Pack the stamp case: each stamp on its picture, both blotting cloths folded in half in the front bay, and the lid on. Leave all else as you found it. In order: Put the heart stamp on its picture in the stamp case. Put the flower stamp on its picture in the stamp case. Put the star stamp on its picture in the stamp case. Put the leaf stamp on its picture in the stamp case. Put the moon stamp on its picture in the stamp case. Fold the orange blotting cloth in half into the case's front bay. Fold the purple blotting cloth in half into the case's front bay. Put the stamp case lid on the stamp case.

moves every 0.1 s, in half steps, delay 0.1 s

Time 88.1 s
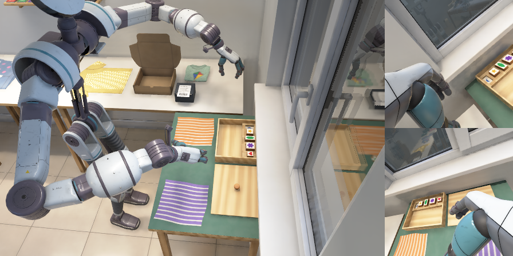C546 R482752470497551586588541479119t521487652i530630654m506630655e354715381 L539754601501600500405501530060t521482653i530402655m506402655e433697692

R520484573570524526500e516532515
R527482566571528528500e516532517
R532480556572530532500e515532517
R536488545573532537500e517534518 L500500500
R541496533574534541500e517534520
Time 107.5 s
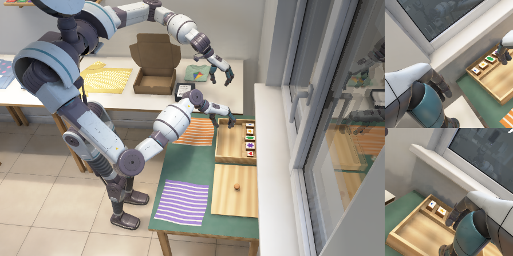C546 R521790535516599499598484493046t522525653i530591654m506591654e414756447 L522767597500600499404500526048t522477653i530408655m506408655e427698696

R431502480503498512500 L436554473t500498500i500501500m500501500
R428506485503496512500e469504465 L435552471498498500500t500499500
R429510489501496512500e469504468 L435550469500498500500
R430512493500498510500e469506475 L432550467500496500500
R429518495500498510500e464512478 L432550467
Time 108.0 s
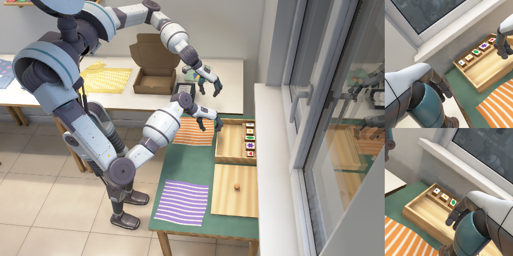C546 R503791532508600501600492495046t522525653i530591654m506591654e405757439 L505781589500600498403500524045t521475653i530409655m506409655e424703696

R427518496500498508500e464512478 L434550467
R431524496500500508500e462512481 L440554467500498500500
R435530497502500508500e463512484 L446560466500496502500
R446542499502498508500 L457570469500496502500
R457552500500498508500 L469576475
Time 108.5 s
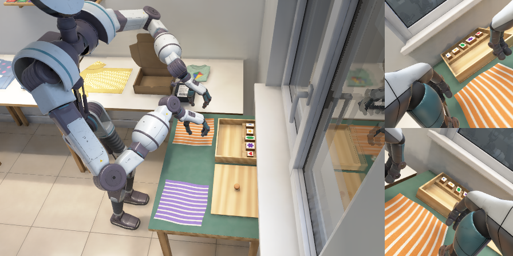C546 R486798531502600502600498496046t522525653i530591654m506591654e395761434 L491795581499600498402500521045t521475653i530409655m506409655e422714692

R474556504 L481574482e498542482
R489554505 L487566489e498532484
R495548505 L490556494498500500500e499528486
R498530507 L496540501
R499514504 L500520502
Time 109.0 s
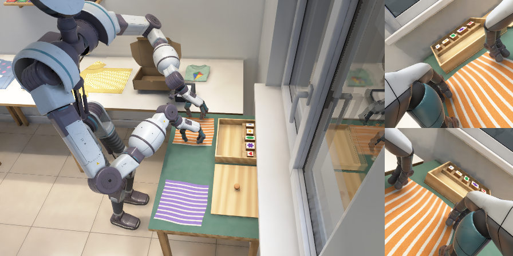C546 R482811531499600502600501497046t522525653i530591654m506591654e391764435 L488811578499600498402499521045t521475653i530409655m506409655e422722688

hold
hold
hold
hold
hold
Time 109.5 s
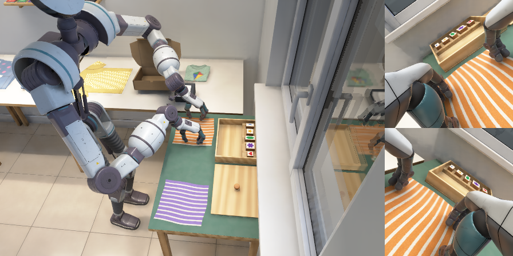C546 R482811531499600502600501497046t522525653i530591654m506591654e390764435 L488811578499600498402500521045t521475653i530409655m506409655e421723688

hold
hold
hold
Le515484501
Le527472500
Le531468501
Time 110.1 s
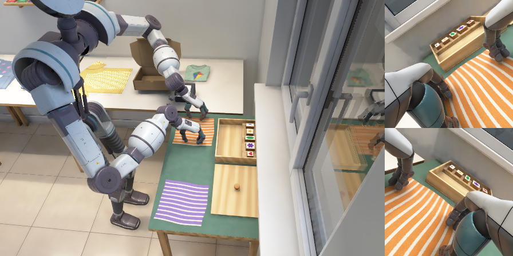C546 R482811531499600502600501497046t522525653i530591654m506591654e390764435 L488811578499600498402500521045t521475653i530409655m506409655e424720688

Le529472499
Le526472498
Le526472496
Le526472496
Le526474496
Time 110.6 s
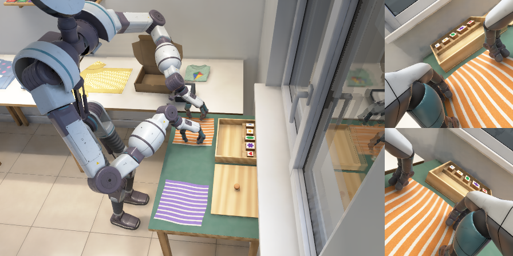C546 R482811531500600502600501497046t522525653i530591654m506591654e391764435 L488811578500600498402500521045t521475653i530409655m506409655e431713688

Le526472496
Le525472494
Le525474494
Le525474492
Le525474492
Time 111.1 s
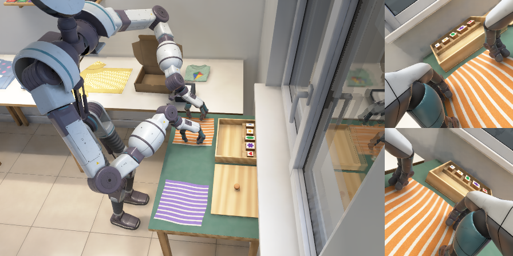C546 R482811532499600502600501497046t522525653i530591654m506591654e391765435 L488811578499600498402500521045t521475653i530409655m506409655e437706686

Le526472489
Le526472489
Le526472489
Le526472487
Le528474487
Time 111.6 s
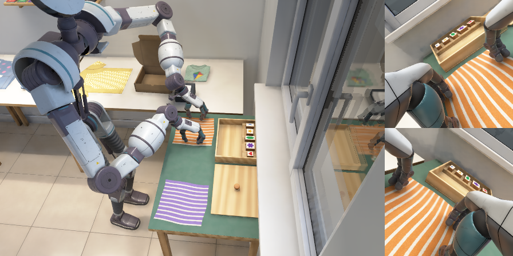C546 R482811532499600502600501497046t522525653i530591654m506591654e390764435 L488811578500600498402500521045t521475653i530409655m506409655e443699684

Le527472485
Le527472485
Le527470483
Le528470481
Le528470481
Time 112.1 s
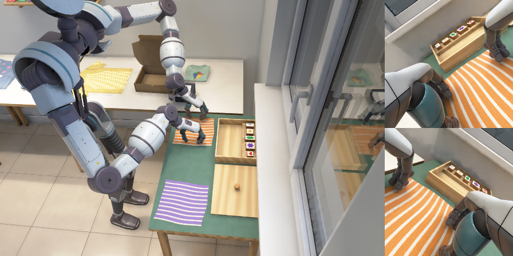C546 R482811532499600502600501497046t522525653i530591654m506591654e390764435 L488811578499600497402500521045t521475653i530409655m506409655e450692680

hold
hold
hold
hold
hold
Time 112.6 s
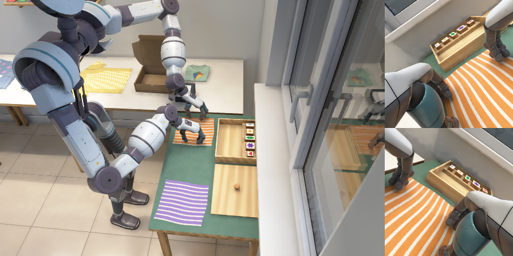C546 R482811532499600502600501497046t522525653i530591654m506591654e390764435 L488811578499600498402500521045t521475653i530409655m506409655e452690679

R500504500 L500502500
R500506500 L500506500
R500508500 L500508500
R500506500 L500506500
R500506500 L500506500
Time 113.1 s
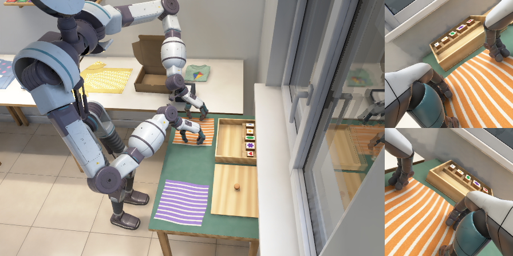C546 R482813531499600502600501497046t522525653i530591654m506591654e390765435 L488813578499600498402500521045t521475653i530409655m506409655e452690678

R500506500 L500506500
R498508500 L500506500
R498510500 L500506500m500499500
hold
L500506500
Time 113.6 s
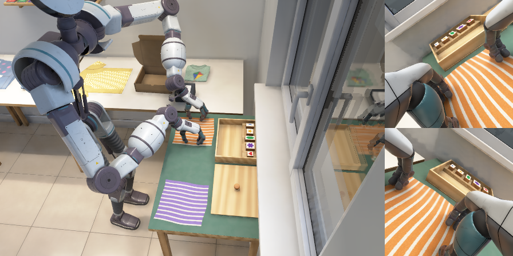C546 R482813532500600502600500497046t522525653i530592654m506591654e390765435 L488813578499600498402500521045t521475653i530409655m506409654e453691678

Li500499500
hold
Rm500500501 Lt500501500
R500508500t500499500 L500506500
Rt500502500i500498500m500499500 Lt500498500i500502500m500501501
R500506500t500504500i500496500m500496500 Lt500495500i500505500m500504500
Ri500496500
Rt500505500i500496500 L500504500i500505500m500505500
Rt500504500i500496500m500501500 Lt500499500i500505500m500499500
Rt500504500i500496500 Li500505500m500499500
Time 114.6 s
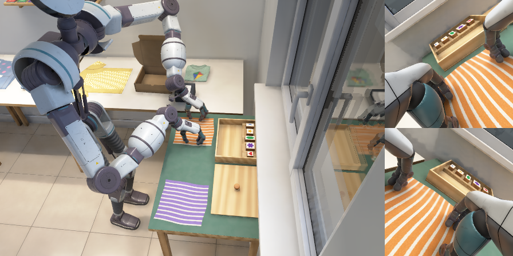C546 R482813532500600502600500497040t522529653i530587655m506591654e390765435 L488813578499600498402500521039t521473653i530415655m506411654e453691678

Rt500505500i500495500 Lt500501500i500506500
Ri500495500 L499506502i500506500
Rt500505500i500499500 Lt500498499i500503499
R498506500t500505500 Lt501494499i500505498m500501500
Lt501491499i500507498m500503500
Rt500505500 Lt501491499
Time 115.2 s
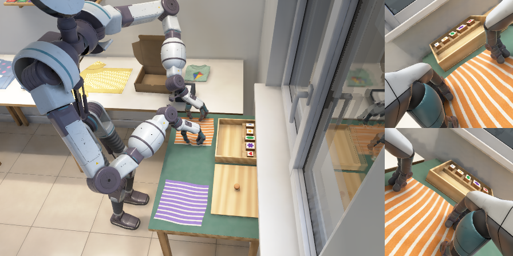C546 R482813532500600502600500497035t522534654i530587655m506591654e390765435 L488813578500600497402500521036t521471653i530419654m506410654e452691678

Rt500506499 Li500504499
Lt500496499i500503499m500504499
Rt500506499 L498506500t500497499m500505499
Lt500498500
L498506500
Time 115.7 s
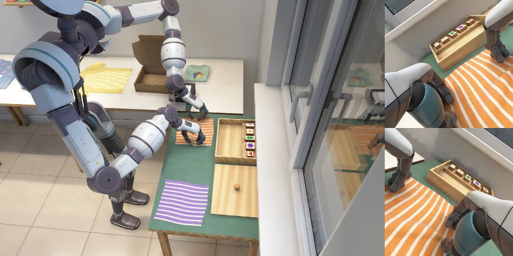C546 R482813532500600502600500497029t522540653i530587655m506591654e390765435 L488813578500600498402500521023t522462651i530426653m506412654e453691678

Rt499502500 Li500501500m500504500
R498508500 Lt500499500
Rt500502500 Lt500498500i500502501m500504500
Rt500503500 L497508503
Li500502500m500505500
Rt500503500 Lt500498499i500502499m500506499
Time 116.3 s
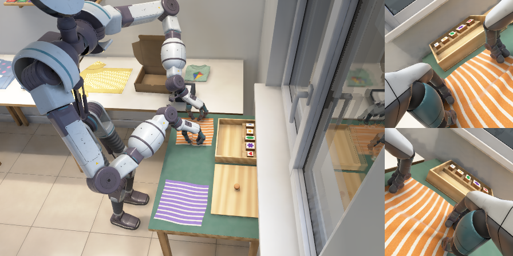C546 R482813532500600502600500497027t521543653i530587655m506591654e390765435 L488813577500600498402501521018t523459652i530429653m505413654e453691678

Rt500504500 Li500502499
hold
Rt500505499
Rt500506499
L500500500500500500500
L498498500500500502500e493504506
Rt500506499 L498496500e490506509
Lt499499500e493502506
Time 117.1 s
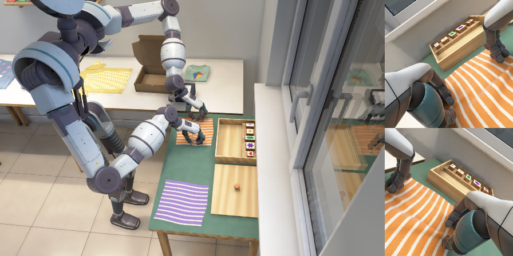C546 R482813532499600502600501497025t521545654i530588655m506592654e390765435 L488813578500600498402500521014t523458651i530429653m506419653e451692679

R502500500t500506499 Lt499507502i500495502m500498501
L502502500t499503502i500499502m500502501
Rt500504500 Lt499501502
R498502500 Lt500497501i500504500m500504500
Rt500503500 Lt500496500i500505500m500504500
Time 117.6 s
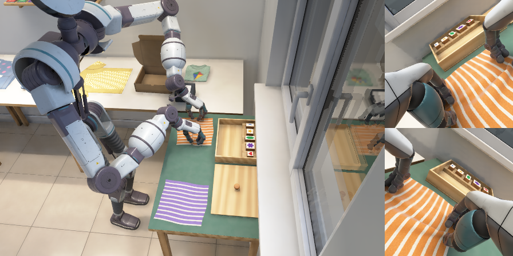C546 R482813532499600502600501497017t521551653i530586655m506591654e390765435 L488813578499600498402500521016t521461653i530428655m506420654e451692679

R498502500i500498499 Lt500495500i500505500m500504500
Rt500504498i500496499m500499500 Lt500501500i500498500m500502500
Rt501506498i500494499m500498500 L498502500502500500500t500506500i500489500m500497500
Rt501507497i500495499 L496502499t500510500i500485500m500492500
L494500500501498498500t500511500i500485500m500490500
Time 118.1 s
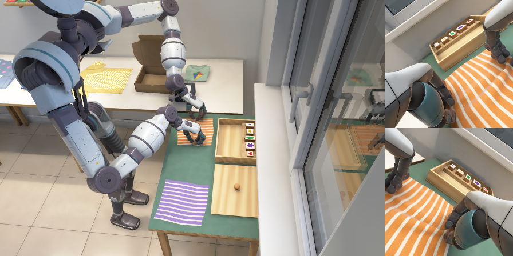C546 R482813532499600502600501497008t522557652i530581654m506590654e390765435 L488813578500600499402500521017t522461653i530425655m506422654e451692679

Ri500498500m500498500 L494498500503496497500t500511500i500487500m500489500
L494498500t500510500i500490500m500491500
L495498497504498499500
hold
hold
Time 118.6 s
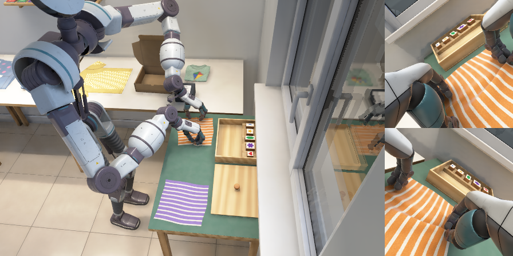C546 R482813532499600502600501497003t523560650i530579654m506588654e390765435 L487812577502600501402501519047t521476653i530408655m505408654e452693678

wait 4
L500502500
L500504500
L498506500
L498506500
L500506500
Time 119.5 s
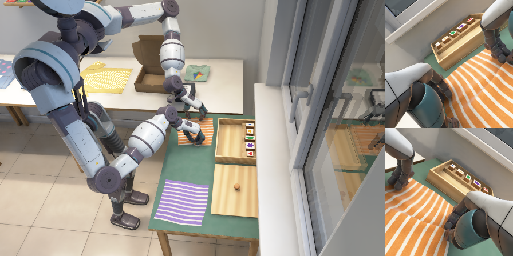C546 R482813532499600502600501497003t523560650i530579654m506588654e390765435 L486813577501600501402501519048t521476653i530408655m505408654e452694678

L502506500
L500506500
hold
hold
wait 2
Lt501497500i500503500m500502500
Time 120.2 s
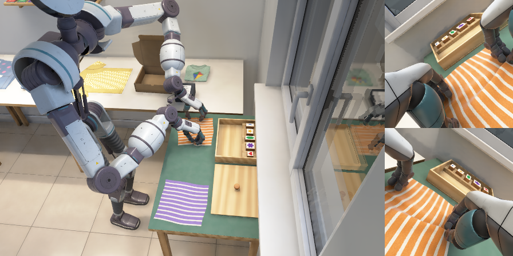C546 R482813532499600502600501497003t523560650i530579654m506588654e390765435 L486813577501600501402501519048t521477653i530408655m505408654e452694677

Lt500494500i500505500m500504500
L500504500m500504500
Li500505500m500504500
Li500505500m500504500
L502504501t501494500i500505500m500504500
hold
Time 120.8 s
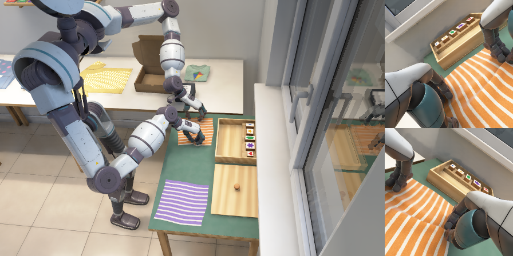C546 R482813532499600502600501497003t523560650i530579654m506588654e390765435 L486813577501600501402501519040t520475653i530414655m506414654e452694677

Lt501493500
Lt501495499i500503499
Lt502483496i500510497m500504499
Lt503473493i500516496m501508498
Lt502478494i500512497
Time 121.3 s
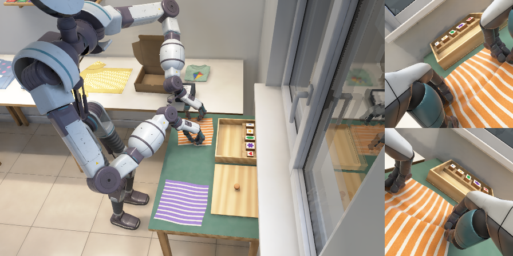C546 R482813532499600502600501497003t523560650i530579654m506588654e390765435 L486813577501600501402501519024t522465652i530423653m506418654e452694677

Lt501490498m500504499
Lt499503502i500499501m500501500
Lt499505503i500498502m500500501
Lt499506503i500497502
Lt499505502m500501501
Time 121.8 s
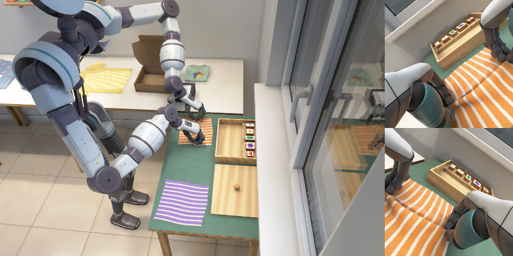C546 R482813532499600502600501497003t523560650i530579654m506588654e390765435 L486813577502600501402501519007t522454651i530429653m506424653e452694677

Lt500504501
Li500499501
Lt500504501
Rt499498501m500499500 Li500499501m500500501
Rt499489502m500495500 L500504500t500504501
Rt499480503i500499501m500492501
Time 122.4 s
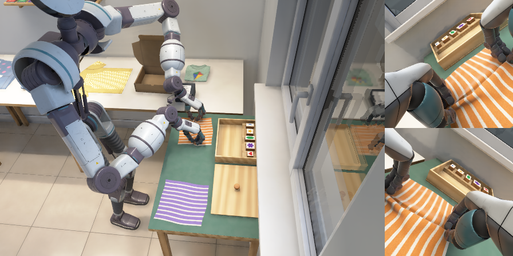C546 R482813532499600502600501497005t522557651i530579654m506586654e390765435 L487813577502600501402501519012t522459652i530428654m506425654e452694677

Rt499481502m500492500
Rm500494500
Rm500496500
R500502500m500497500
R500504500
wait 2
